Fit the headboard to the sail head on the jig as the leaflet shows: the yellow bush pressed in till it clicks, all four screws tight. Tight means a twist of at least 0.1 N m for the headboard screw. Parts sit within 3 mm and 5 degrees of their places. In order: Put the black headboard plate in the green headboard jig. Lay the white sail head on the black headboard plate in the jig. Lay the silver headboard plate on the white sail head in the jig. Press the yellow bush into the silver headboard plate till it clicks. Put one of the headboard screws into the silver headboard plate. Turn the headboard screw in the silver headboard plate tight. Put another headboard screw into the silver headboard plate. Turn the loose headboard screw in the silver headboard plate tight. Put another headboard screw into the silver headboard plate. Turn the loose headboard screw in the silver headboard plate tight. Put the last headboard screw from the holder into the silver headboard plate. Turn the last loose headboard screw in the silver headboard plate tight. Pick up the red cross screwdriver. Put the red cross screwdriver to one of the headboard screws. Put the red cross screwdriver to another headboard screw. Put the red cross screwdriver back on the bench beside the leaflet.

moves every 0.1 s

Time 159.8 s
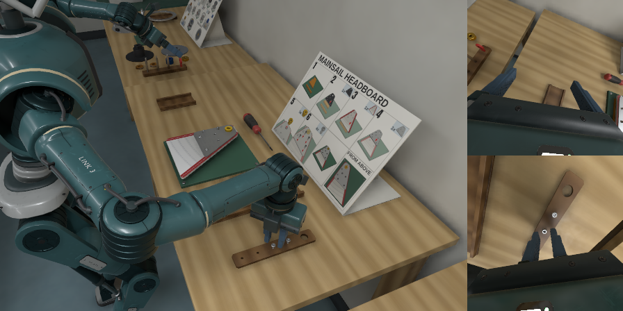C539 R522670376500600500589500455022e460605334 L443632566560571536552500415110e338592569

R499509501
R499510501
R500507501
R500504500
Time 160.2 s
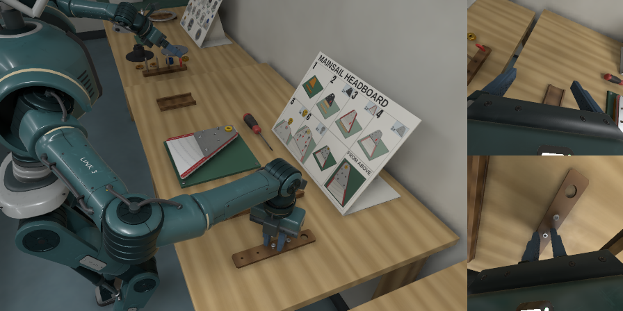C539 R522673376500600500589500455022e460606335 L443632566560571536552500415110e338592569

R500502500501500500478
hold
hold
hold
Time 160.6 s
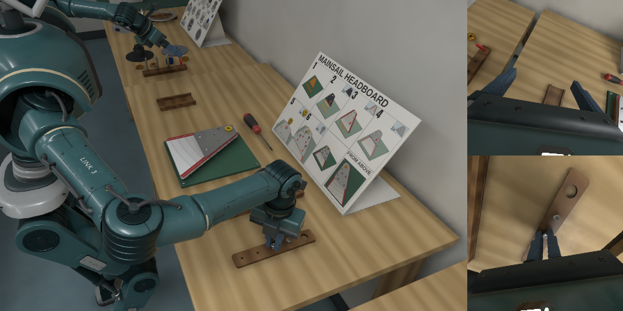C539 R522674376500600501589500455010e460606335 L443632566560571536552500415110e338592569

hold
hold
R500489500
R500477500
R500468501500499500500
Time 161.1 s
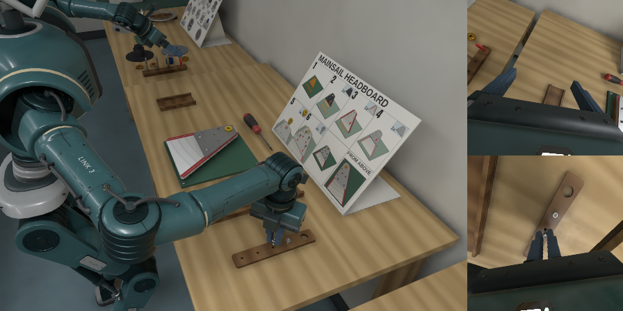C539 R522667376500600501589500455010e460604334 L443632566560571536552500415110e338592569

R498466503499496500500
R496473510500490500500
R494483518500483500500
R491492527500476500500e508497507
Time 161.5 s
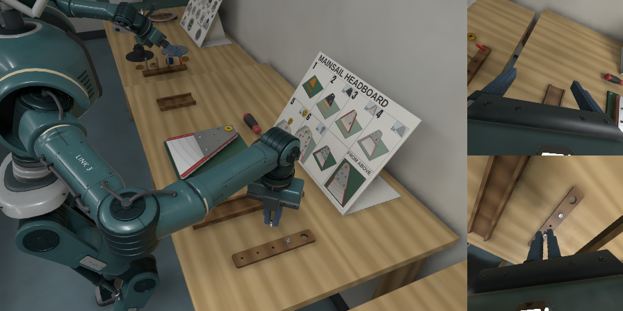C539 R520657382500600500596500473010e460602334 L443632566560571536552500415110e338592569

R489497533500470500500
R487499537500466500500
R486501539500463500500
R486501540501462500500
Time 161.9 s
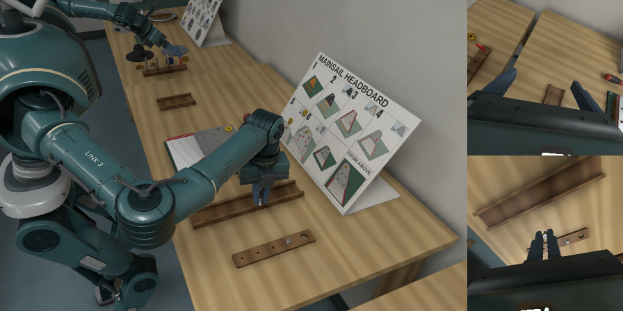C539 R514657398500600500597500526010e465603339 L443632566560571536552500415110e338592569

R486500540501462501500
R485500540500462500500
R486500540500463500500
R486500540500463500500
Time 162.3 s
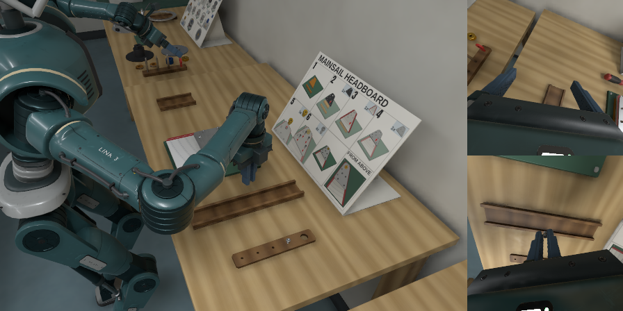C539 R507656416500600500567500575010e471605348 L443632566560571536552500415110e338592569

R486500540501462500500
R485500540501462500500
R485500540500462500500
R486500540500462500500
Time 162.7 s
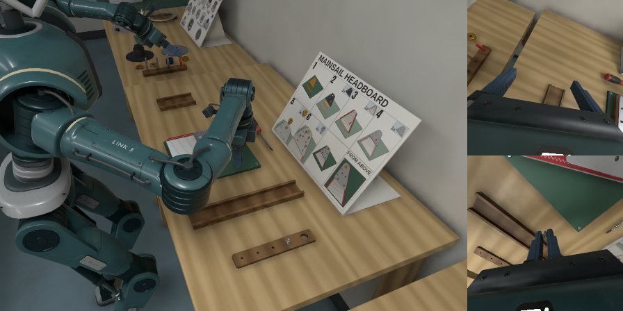C539 R501656434500600500514500599010e477607361 L443632566560571536552500415110e338592569

R486500540501463500500
R486500540501463500500
R486500540501462500500
R486500540500462500500
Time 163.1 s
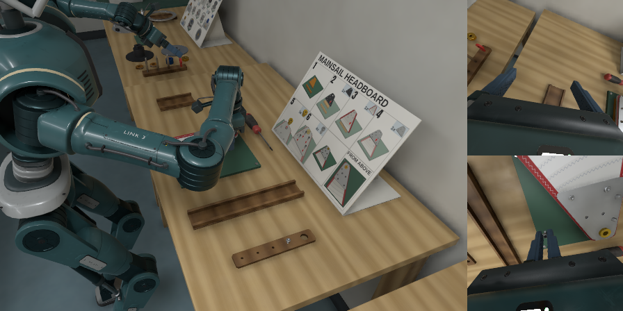C539 R494657452499600500457500590010e482608375 L443632566560571536552500415110e338592569

R486500540500463500500
R487500537501465500500
R488501534501468500500
R490503528501474500500
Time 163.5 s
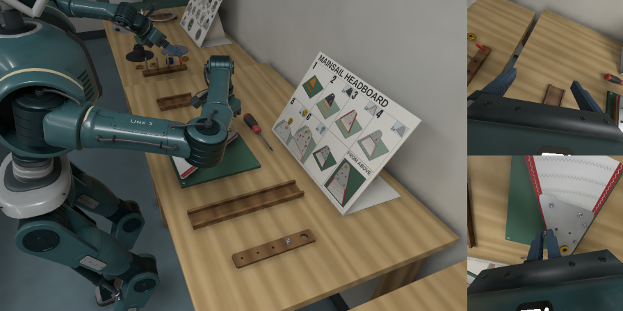C539 R489657468499600500419499558010e483608391 L443632566560571536552500415110e338592569

R492507522501479500500
R495512514500486499500
R497514508500492499500
R499509503
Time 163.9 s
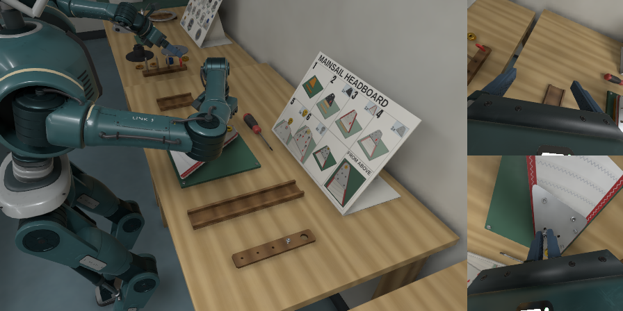C539 R487662473500600500409500542010e483609398 L443632566560571536552500415110e338592569

hold
R500500500
hold
hold
R500502500
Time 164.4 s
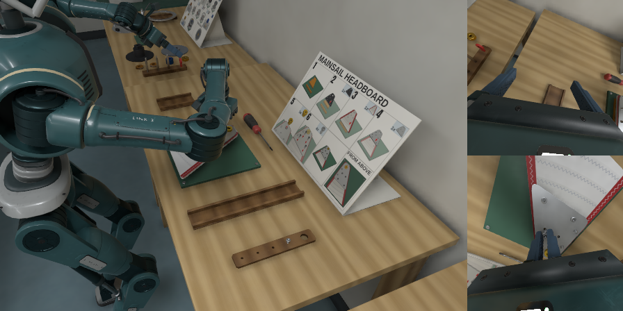C539 R487662473500600500409500542010e483609398 L443632566560571536552500415110e338592569

R499504500
R499505500
R500505500
R500505500
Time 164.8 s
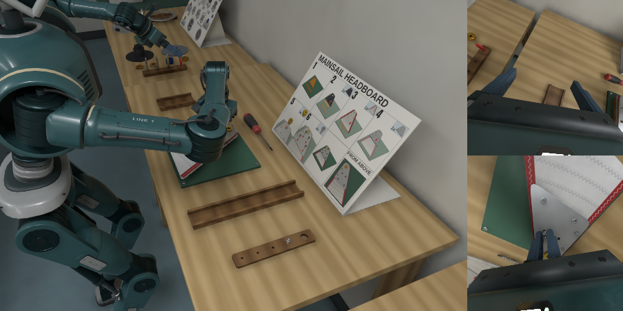C539 R486664473500600500409500542010e482610398 L443632566560571536552500415110e338592569

R500505500
R500500500
hold
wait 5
R501496500
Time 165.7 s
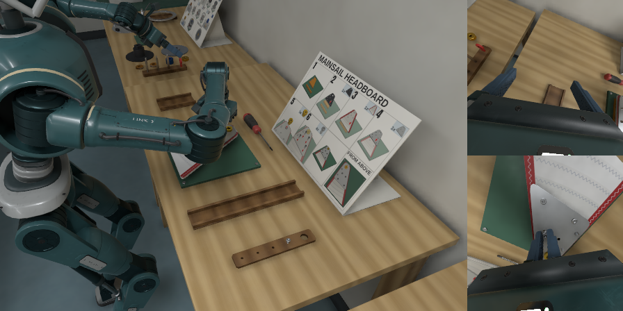C539 R486664473500600500409500542010e482610398 L443632566560571536552500415110e338592569

R501493500
R500494500
R500498500
hold
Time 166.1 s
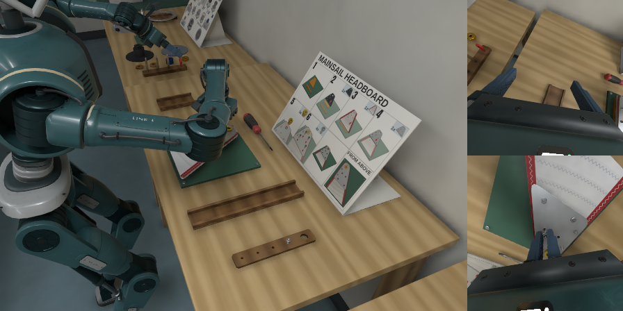C539 R487662473500600500409500542010e482609398 L443632566560571536552500415110e338592569

hold
hold
R500502500
R500505500
R499506500
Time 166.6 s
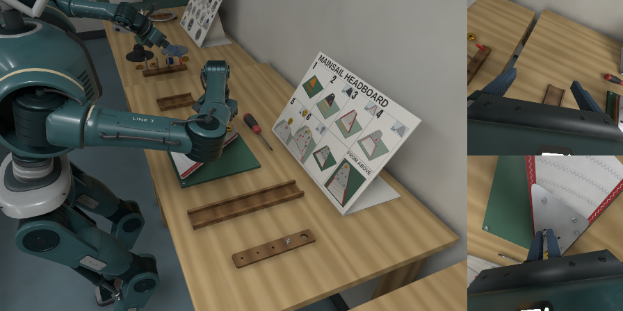C539 R487664473500600500409500542010e482610398 L443632566560571536552500415110e338592569

R499505500
R500505500
R500500500
hold
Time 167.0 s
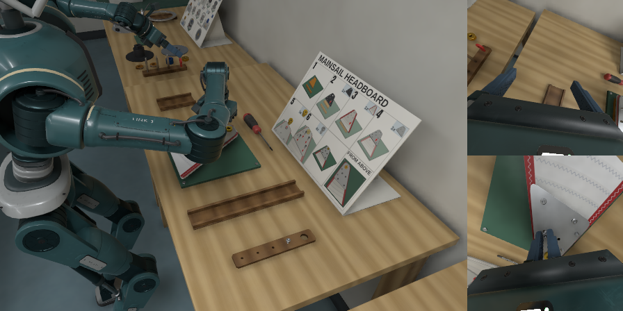C539 R486664473500600500409500542010e482610398 L443632566560571536552500415110e338592569

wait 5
R501501500
R501503500
R500504500
hold
hold
hold
hold
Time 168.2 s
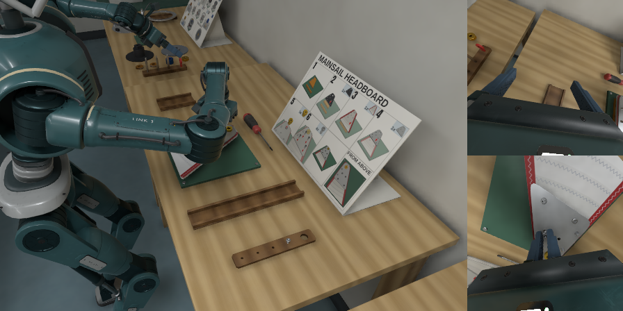C539 R487664473500600500409500542010e482610398 L443632566560571536552500415110e338592569

R500504501
R500504500
R501504499
R500504499
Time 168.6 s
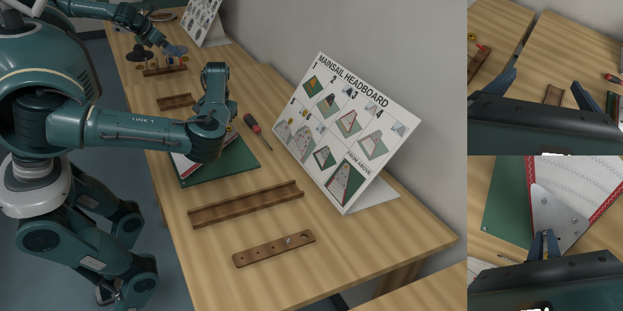C539 R487664473500600500409500542010e482610398 L443632566560571536552500415110e338592569

R499504498
hold
R499504499
R498504500
